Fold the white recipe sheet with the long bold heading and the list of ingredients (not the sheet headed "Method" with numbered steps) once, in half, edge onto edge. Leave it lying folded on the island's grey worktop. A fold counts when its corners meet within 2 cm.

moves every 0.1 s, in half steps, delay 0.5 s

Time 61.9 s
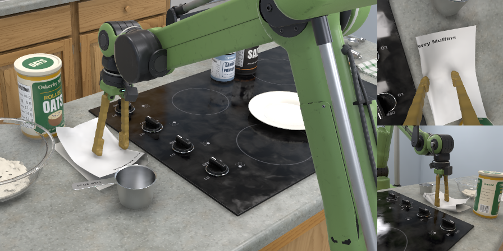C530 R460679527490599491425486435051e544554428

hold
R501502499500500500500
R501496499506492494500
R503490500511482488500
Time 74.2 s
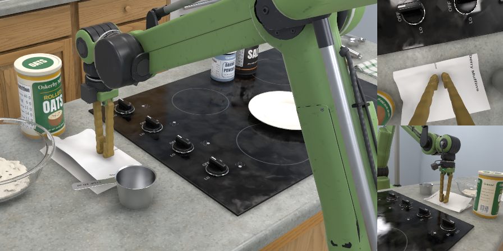C530 R457679523501600499568499426008e541553425

R508512491
R508512491499500499516
R508512491
R508512491499500499516
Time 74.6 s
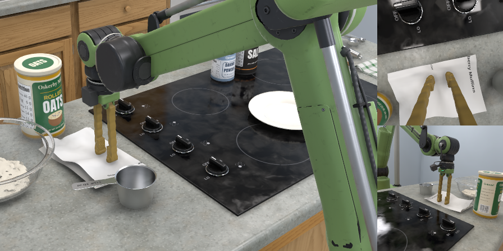C530 R459680522501600500568499426035e542553424

R508512491
R508512491497500497517
R508512491
R508512491499500499513
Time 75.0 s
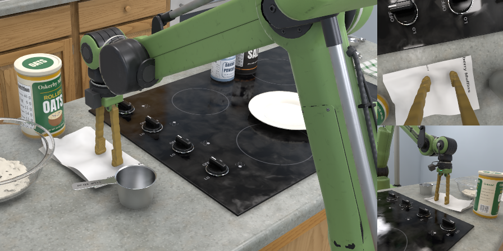C530 R460680521500600500568500426050e543552423

R510510490
R510512490497500497517
R510512490
R510510490
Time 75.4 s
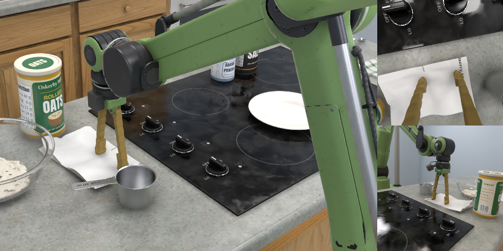C530 R462680519500600500568500426073e544551421

R508510491
R510512490
R508512491
R506512494
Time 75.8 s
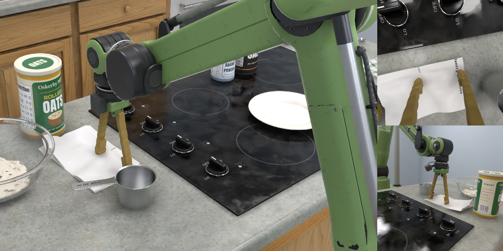C530 R463681517500600500568500426091e545550420

hold
hold
R503498497497500497495
R503486497497500497490
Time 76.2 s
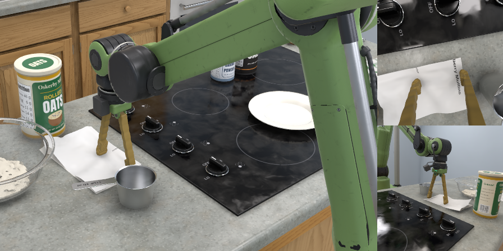C530 R465681515500600500568500426096e546549419

R499472499499500499490
R490464499500500500490
R479470499500500500474
R473480499500500500463
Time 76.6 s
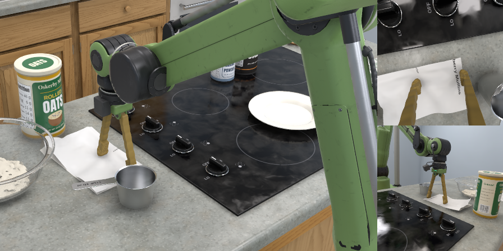C530 R465681515500600500568500426096e547549418

R469486501
R467488499501500501460
R467486499
R469486501501500501461
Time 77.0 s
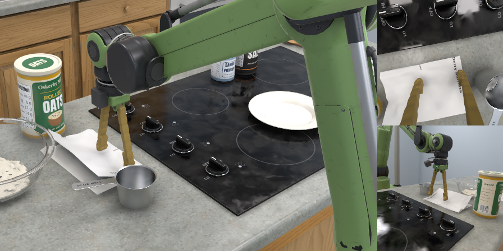C530 R463675515501600499568499426081e547549417

R469486501
R470486499501500501471
R473488499
R479490499501500501500
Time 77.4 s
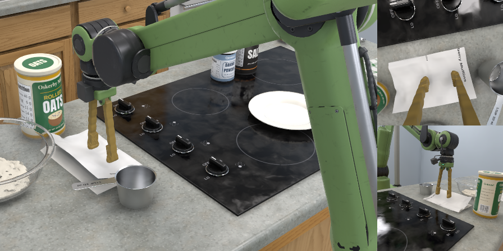C530 R456673515501600500568499426052e545550418

R489494500
hold
hold
hold
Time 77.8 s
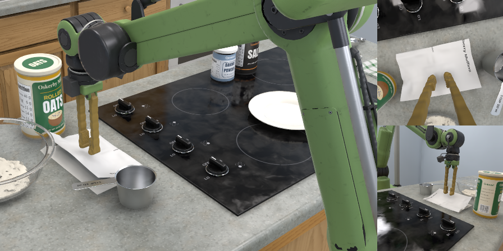C530 R449670515500600500568500426011e541551419

hold
R503498500
hold
hold
hold
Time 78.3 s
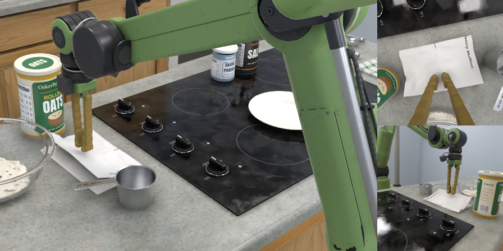C530 R447670515500600501568501426008e541551419

R504500501500516500504
R510500504500536500513
R513500510500550503500
R514500511500560503517
R514502511500566500500
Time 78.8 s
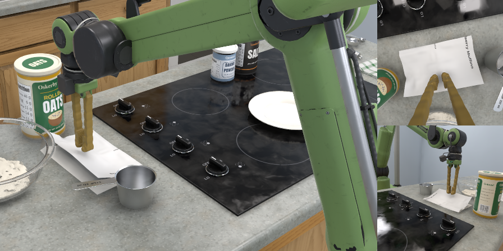C530 R447670516500600501568501426008e541551419

R513502510500566500510
R514502511500564500500
R514502511500564500514
R514502511500566500500
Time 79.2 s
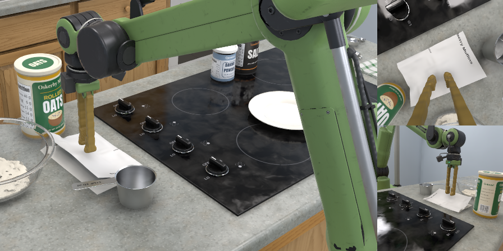C530 R449670517499600501543501410025e541551419

R514500511500566500513
R514500511499566501500
R514504511499564501509
R514510508500554500500
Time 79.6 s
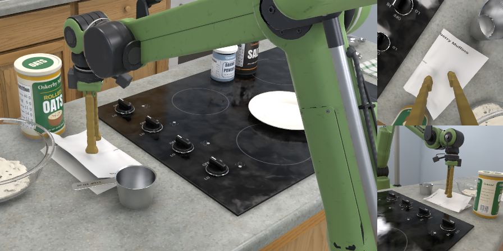C530 R452671520500600500488500401043e542552421

R509516505500542500500
R506524503500524500500
R503530500
R501526499
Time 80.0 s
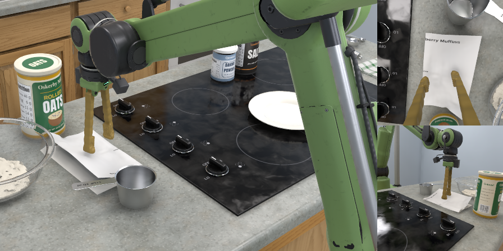C530 R455672523499600500447499415057e542552422

R500516500500500500496
R501508499
R501508499500498500490
R503508500
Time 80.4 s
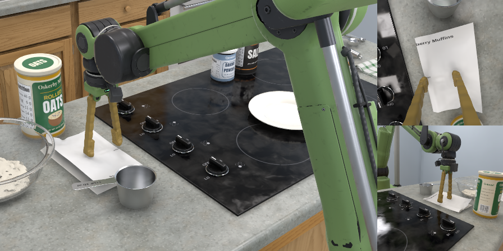C530 R456677524499600500426499432061e542553424

R504508501500500500490
R506510503
R506510503500500500495
R506510503
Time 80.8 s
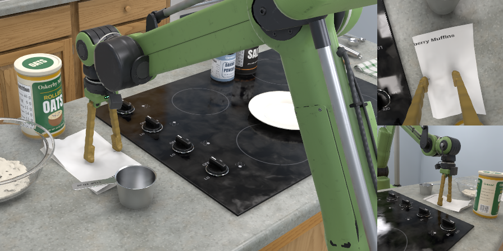C530 R456680524499600500426499432059e541554425

R506510503
R507510504
R506508506
R504508504
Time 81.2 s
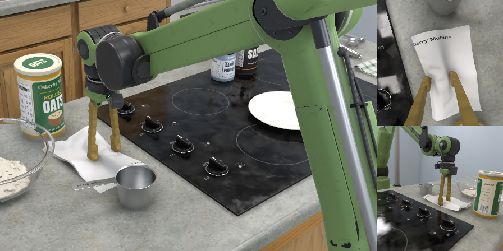C530 R457680525499600500427499432046e541554426

hold
hold
hold
R503508500500500500509
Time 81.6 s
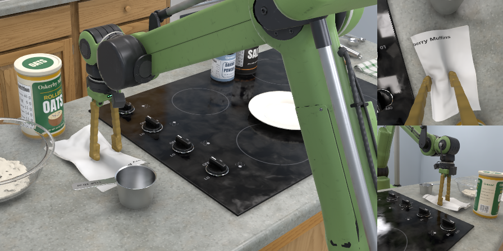C530 R458680525499600500426499432044e541554426

R501506499500500500518
R499506496
R496506493
R493506493
R493504493
R496498493
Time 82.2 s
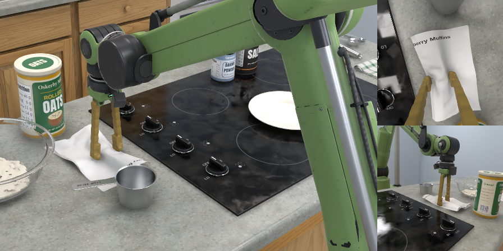C530 R458680526499600499426499432044e541554426

R499490496
R500474497
R500462497
R501460499
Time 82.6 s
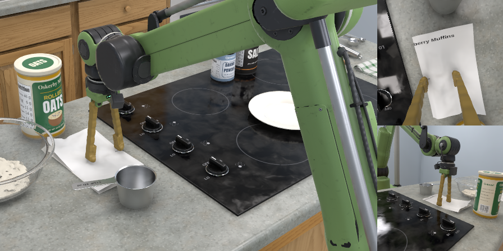C530 R457680525499600500426499432061e541554426

R503468500
R501480499
hold
hold
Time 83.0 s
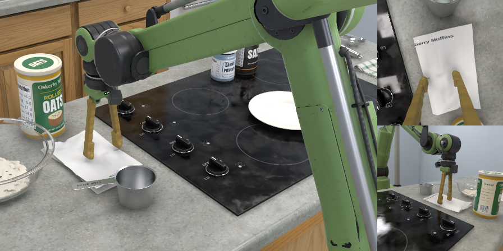C530 R456677524499600499426499432062e541553425

hold
R483496503504510501500
R463496509507522504500
R444498515510532507500
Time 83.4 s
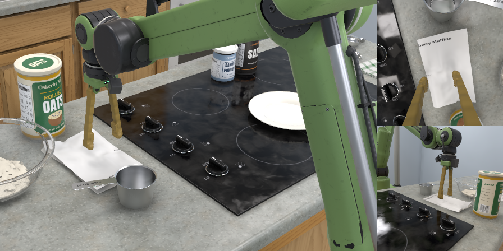C530 R456671524499600499426499432062e543552423

R432498518513538507496
R428498520514540508500
R432500518513538510500
R455512512509526505500
R476528505506514503500
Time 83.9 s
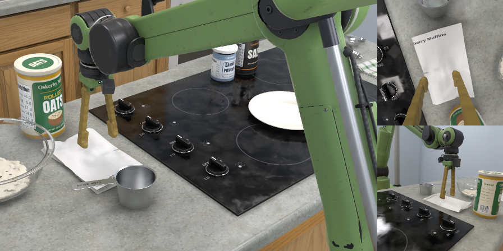C530 R452671526498600502421500439062e541553423

R492532503
R500526500
R501520499
R501512499500500500496
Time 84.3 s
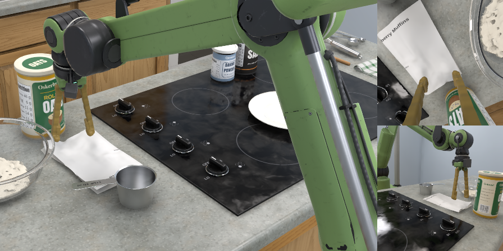C530 R436672530495599513406500467062e533557426

R501506499
R503506500500500500493
R503506500
R506508500500500500493
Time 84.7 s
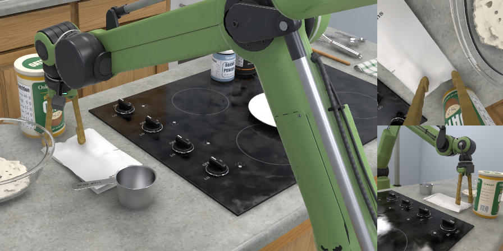C530 R433679531495599515404499470058e531559427

R506508500
R507508501500500500494
R507508501
R507508501
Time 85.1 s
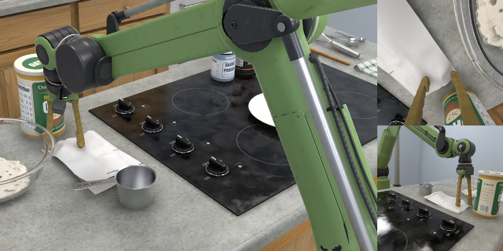C530 R434680531495599515404499470051e531559428

hold
R507506501
hold
hold
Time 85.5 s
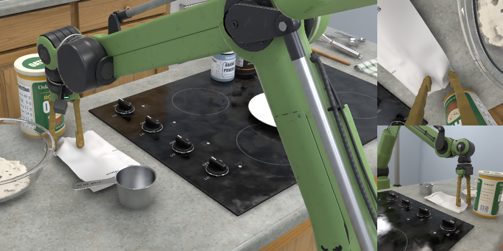C530 R434680531495599515404499470041e531558427

hold
R503506500500500500509
R503504500500500500518
R499504499
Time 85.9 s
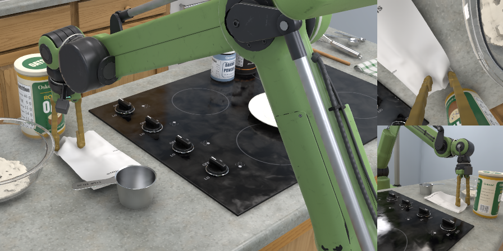C530 R435680531495599515404499470040e532558427

R494504497
R490504496
R490502496
R494496497
R499488499
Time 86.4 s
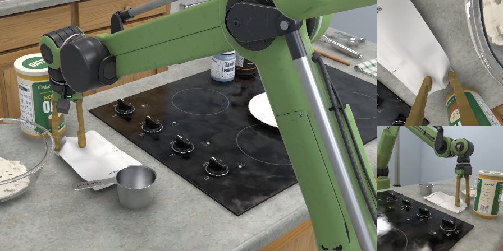C530 R435680531495599515404499471048e532558427

R504472499
R511460497500500500505
R520454494
R527452492500500500518
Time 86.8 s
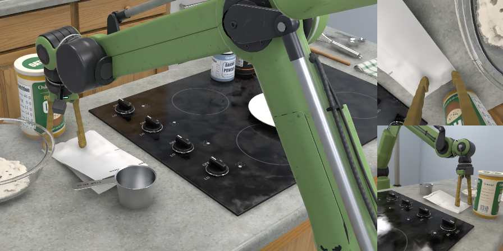C530 R434680531495599515404499471058e531559428

R535452489
R542454485500500500522
R544456484
R544458484500500500512
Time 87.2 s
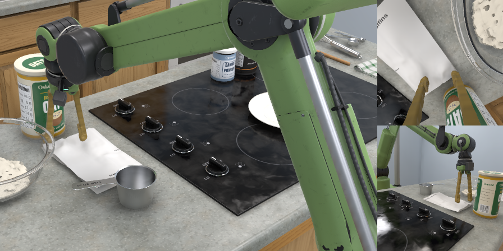C530 R436673531495599515404499471059e534556425

R537464488
R528472491
R514486494
R506494497
